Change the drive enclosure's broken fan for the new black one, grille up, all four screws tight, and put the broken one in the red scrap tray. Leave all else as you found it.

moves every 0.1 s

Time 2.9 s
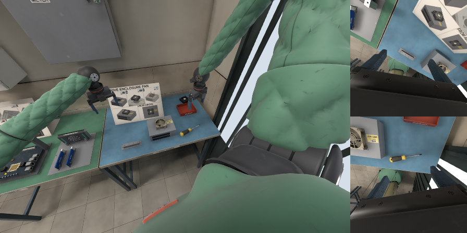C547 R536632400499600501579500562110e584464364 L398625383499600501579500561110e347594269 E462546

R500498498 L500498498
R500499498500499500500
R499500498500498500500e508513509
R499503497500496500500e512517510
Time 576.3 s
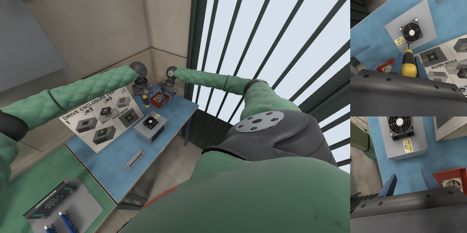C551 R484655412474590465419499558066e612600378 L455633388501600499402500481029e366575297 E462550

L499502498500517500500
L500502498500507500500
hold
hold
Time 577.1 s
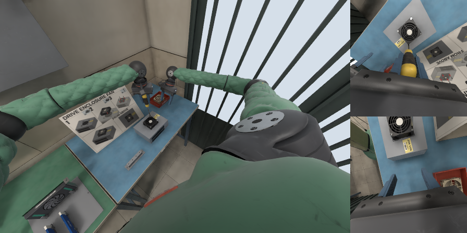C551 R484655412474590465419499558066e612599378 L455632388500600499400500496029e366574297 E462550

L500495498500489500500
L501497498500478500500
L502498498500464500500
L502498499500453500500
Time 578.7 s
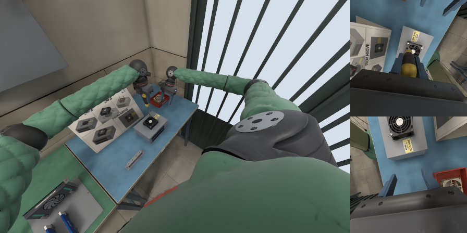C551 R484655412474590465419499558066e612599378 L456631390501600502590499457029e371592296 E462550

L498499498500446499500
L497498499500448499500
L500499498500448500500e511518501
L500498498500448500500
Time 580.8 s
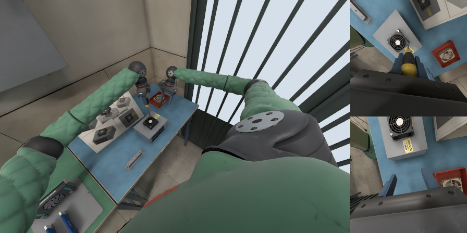C551 R484655412474590465419499558066e612600378 L454633390499600501496499600029e377606293 E462550

L500503498
L500502499
L499502499500501499500
L499502499500510499500
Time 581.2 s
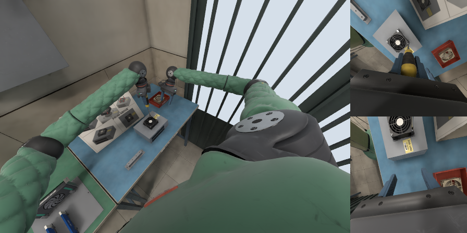C550 R484655412474590465419499558066e612600379 L454633390499600501497499600029e377606293 E462550

L501502500500520500500
L500501499501529500500
L501501499501535500500
L501501499501538500500
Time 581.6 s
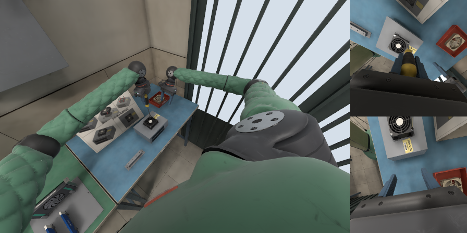C551 R484655412474590465419499558066e612600378 L454633390500600501535499594029e375603294 E462550

L502501499501539501500
L501501498501538500500
L501501498501539500500
L501501498501538500500
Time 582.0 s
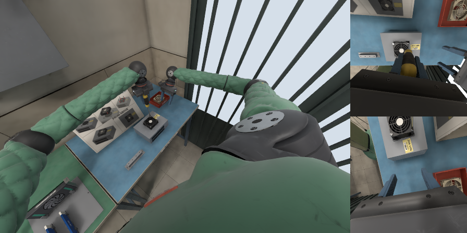C551 R484655412474590465419499558066e612600378 L455633390500600502580499560029e373598295 E462550

L501501499500537500500
L502501499500538500500
L502501499500538500500
L502501497501539500500
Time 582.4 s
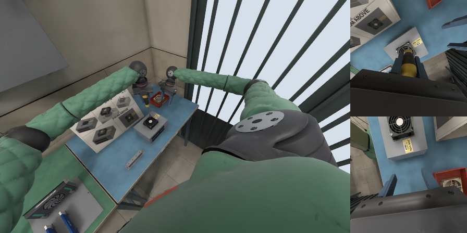C551 R484655412474590465419499558066e612600378 L455633391501600502600499510029e372593296 E462550

L502501497501538500500
L502501498500537500500
L501501498500538500500
L502501498500539500500
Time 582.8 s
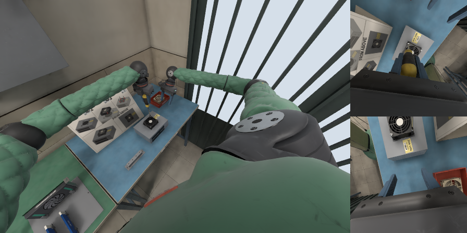C551 R484655412474590465419499558066e612600378 L456633390501600502590500456029e370589296 E462550

L501501498500539500500
L501501498500538500500
L501501496501537500500
L501501496501537500500
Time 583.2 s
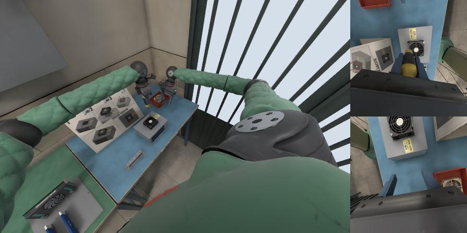C551 R484655412474590465419499558066e612600378 L456633390502600501553500415029e369585297 E462550

L501501497500539500500
L500501497500539500500
L500502497500538500500
L500502497500538500500
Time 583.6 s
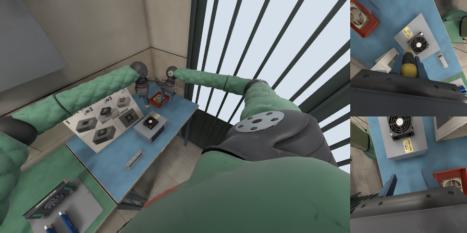C551 R484655412474590465419499558066e612600378 L456633389502600501499501400029e368582297 E462550

L500501497500538500500
L500501497500538500500
L499501497500538500500
L499501497500539500500
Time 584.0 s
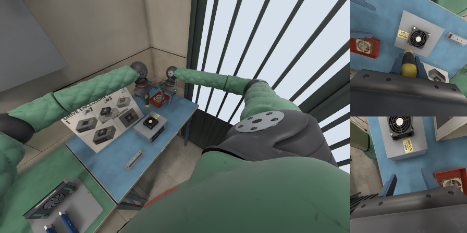C551 R484655412474590465419499558066e612600378 L456633388501600500447500415029e368579297 E462550

L499502498500539500500
L499501498500538500500
L499501498500538500500
L499501498500538500500
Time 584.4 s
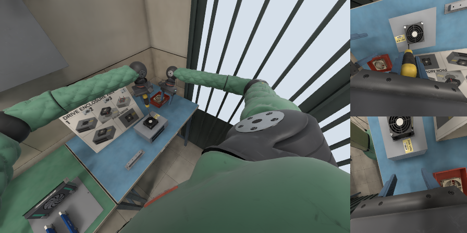C551 R484655412474590465419499558066e612600378 L455633388501600499410501457029e367577297 E462550

L500502499500533501500
L499502497501528500500
L499502497501518500500
hold
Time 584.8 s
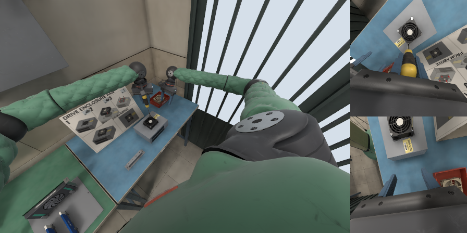C551 R484655412474590465419499558066e612600378 L454634388501600500400501495029e366575297 E462550

hold
hold
L500497499
L500495498
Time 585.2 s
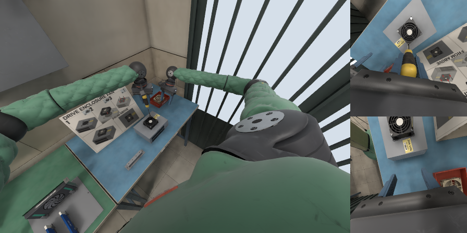C551 R484655412474590465419499558066e612600378 L455633388501600499400501496029e366575297 E462550

L500493498
L499493498500499500500
L500495498500490500500
L501497498500477500500
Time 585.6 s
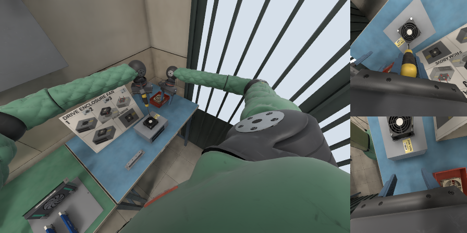C551 R484655412474590465419499558066e613599378 L454632388501600499401500490029e366574296 E462550

L502498498500463500500
L502499499500454500500
L502499499500449500500e508511504
L502498499500447500500
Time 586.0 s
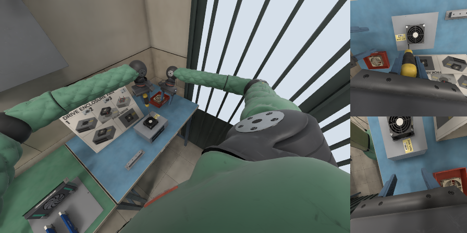C551 R484655412474590465419499558066e612599378 L456632388501600499426500433029e367578297 E462550

L502498499500447500500
L500499498500448499500
L499498499500447499500e508513502
L500498501499448500500
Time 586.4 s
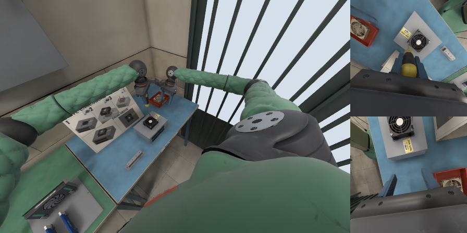C551 R484655412474590465419499558066e612599378 L456632388502600501495501400029e368583296 E462550

L501498501499447500500
L500500499500448500500
L499498499500448500500e507514501
L498498499500447499500
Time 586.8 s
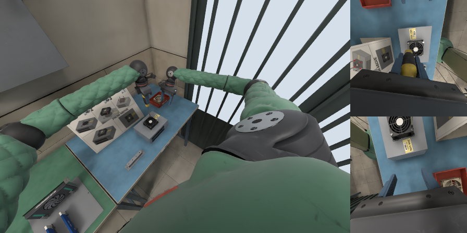C551 R484655412474590465419499558066e612600378 L456632389502600501567500426029e370589296 E462550

L499498500500446500500
L500499499500447500500
L500499498500448500500e510516501
L498498498500448499500
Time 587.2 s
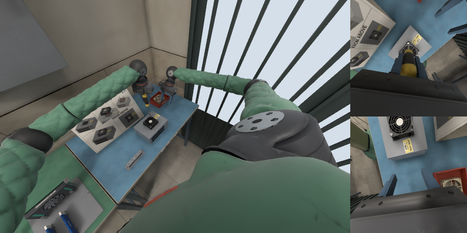C551 R484655412474590465419499558066e612599378 L456632390501600502600499496029e373596295 E462550

L498498498500448499500
L499498498500447500500e513518501
L499499498500447500500
L499499497500447500500
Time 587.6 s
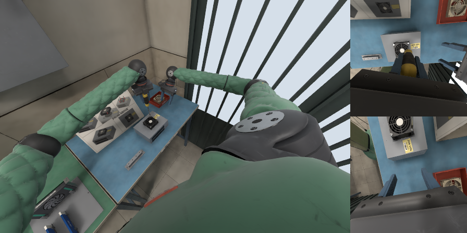C551 R484655412474590465419499558066e612600378 L455632390500600502574499567029e376604294 E462550

L499499497500447500500e514519500
L500498498500449500500e513515501
L500498498500458500500e505501503
L499498498500470499500e496487505
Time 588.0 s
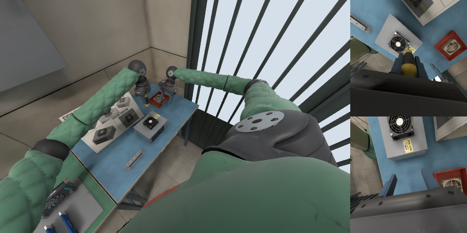C551 R484655412474590465419499558066e612600378 L454632390499600501511499599029e379610293 E462550

L498497498500484499500e495485505
L500498498500494500500
L501498498
hold
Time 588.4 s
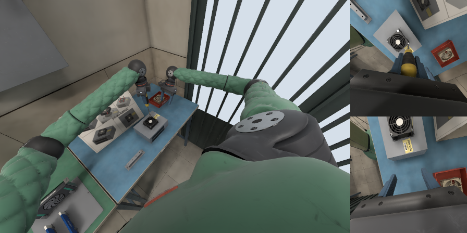C551 R484655412474590465419499558066e612600378 L454632390499600501496499600029e377606293 E462550

L500499498
L499501498
L499504498
L500506499
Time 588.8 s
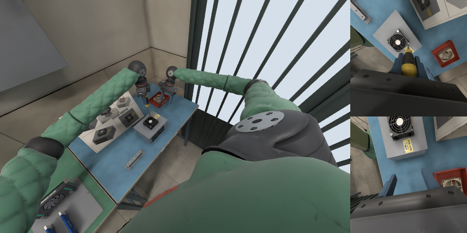C551 R484655412474590465419499558066e612600378 L454633389499600501496499600029e377607293 E462550

L500507499
L500507498
hold
L500506499
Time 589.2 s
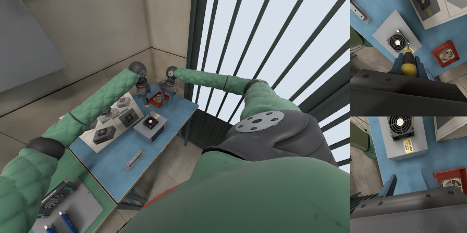C550 R484655412474590466419499558066e612600379 L454634390499600502496498600029e377608294 E462550

L499505500499501499500
L499504499500507499500
L500504498501513500500
L500504498501516500500
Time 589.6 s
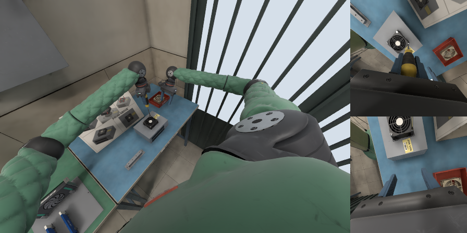C550 R484655412474590465419499558066e612600379 L454633390500600501506499600029e377607293 E462550

L500504498501517500500
L500503498501517500500
L501503498501517501500
L502504499500517501500
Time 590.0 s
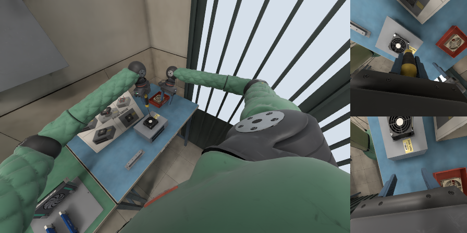C550 R484655412474590465419499558066e612600379 L454633390500600502530499595029e375604294 E462550

L500504499500517500500
L501504499500517500500
L500504498501517500500
L501504498501517500500
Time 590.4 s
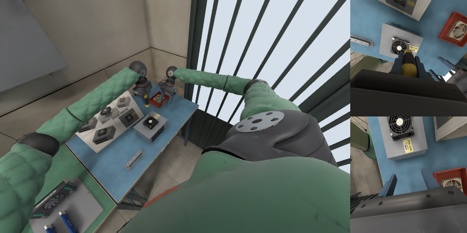C550 R484655412474590465419499558066e612600379 L454633391499600501552499585029e375602295 E462550

L499504498501517499500
L501504499500517500500
L500503499500517500500
L502503498501517501500
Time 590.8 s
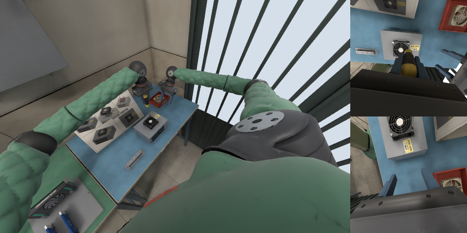C550 R484655412474590465419499558066e612600379 L454633391500600501571499570029e374600295 E462550

L501504498501517500500
L501504498501517500500
L501504499500517500500
L501504499500517500500
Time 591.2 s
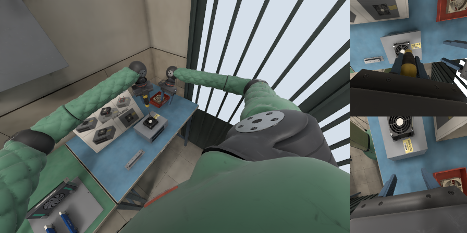C550 R484655412474590465419499558066e612600379 L455633391500600502586499551029e373597295 E462550

L501504497501517500500
L501504497501516500500
L501504499500517500500
L501504498500517500500
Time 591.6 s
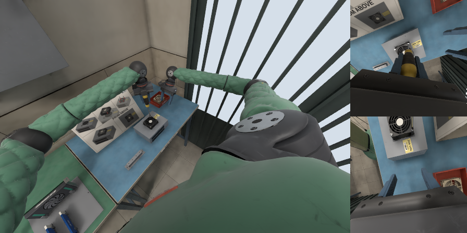C550 R484655412474590465419499558066e612600379 L455633391500600502596499529029e372595296 E462550

L501504497501516500500
L501504499500513500500
L501504498500509500500
L501504498500507500500
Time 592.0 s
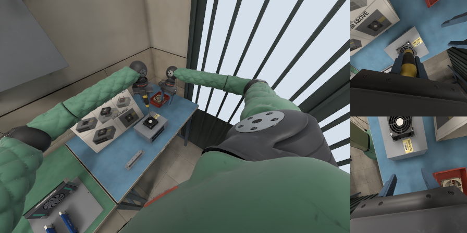C550 R484655412474590465419499558066e612600379 L455633391500600502599499511029e372594296 E462550

L499504498500506499500
L499504498500506499500
L501504497501506500500
L502504497501506501500
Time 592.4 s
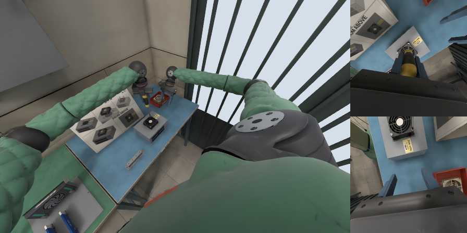C550 R484655412474590465419499558066e612600379 L455633391501600502600499503029e371593296 E462550

L501504498500506500500
L499504498500506499500
L501504498500506500500
L500504498500506500500
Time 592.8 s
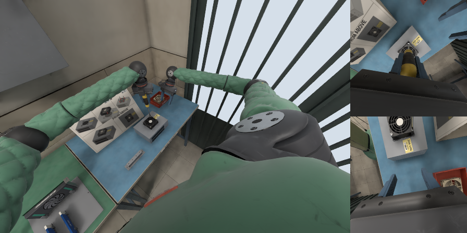C550 R484655412474590465419499558066e612600379 L455633391501600502600499495029e371593296 E462550

L501503498500506500500
L501504498500506500500
L501504498500506500500
L499504498500506499500
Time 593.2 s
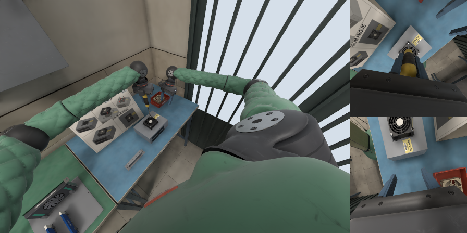C550 R484655412474590465419499558066e612600379 L456633391501600502599499487029e371592296 E462550

L501504498500506500500
L500504498500506500500
L501504497501507500500
L501504497501506500500
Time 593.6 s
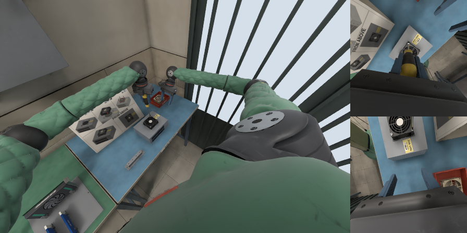C550 R484655412474590465419499558066e612600378 L455633391501600502598499479029e371592296 E462550

L500504498500506500500
L501504498500506500500
L501504498500506500500
L501504498500506500500
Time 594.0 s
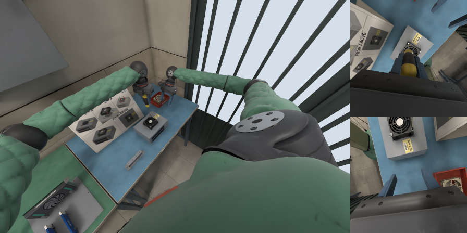C550 R484655412474590465419499558066e612600379 L456633391501600502596500471029e371591296 E462550

L499504498500506499500
L501504498500507500500
L501504498500507500500
L501504497501506500500
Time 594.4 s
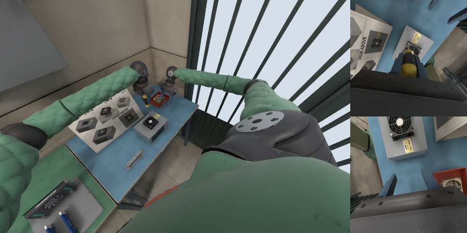C550 R484655412474590465419499558066e612600379 L456633391501600501593500463029e371590297 E462550

L499504497501506499500
L500504498500506500500
L500504498500506500500
L501504498500506500500
